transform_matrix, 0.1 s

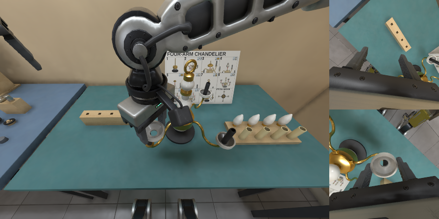R 286 30 229, 0 0 -100, -78 62 0, 58. L 365 353 357, 20 8 -98, 64 -77 7, 76. Base. Head 0 46. Camera 121 0 478, 70 0 -72, 0 -100 0
right matrix: -0.623 -0.782 0.003 0.286 -0.782 0.623 0.000 0.030 -0.002 -0.002 -1.000 0.229; gripper: 0.058
left matrix: 0.745 0.635 0.204 0.365 0.634 -0.769 0.082 0.353 0.209 0.068 -0.976 0.357; gripper: 0.076
base: 0.000 0.000 0.000
head: -0.001 0.800

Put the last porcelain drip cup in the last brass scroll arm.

right matrix: -0.623 -0.782 0.003 0.288 -0.782 0.623 0.000 0.032 -0.002 -0.002 -1.000 0.228; gripper: 0.048
head: 0.001 0.797
